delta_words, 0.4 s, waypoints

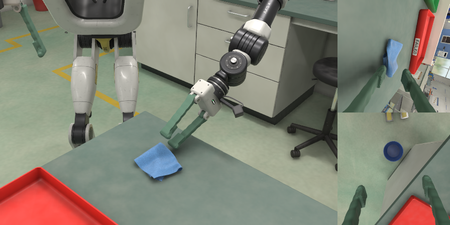R -381 344 818, 0 100 0, 100 0 4, 124. L 8 539 731, -66 50 -55, -39 -87 -32, 35. Camera 1408, 0 54 84, 100 0 0

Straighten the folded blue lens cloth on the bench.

R right 0 L left 20 down 13 near 12 tipaway 0
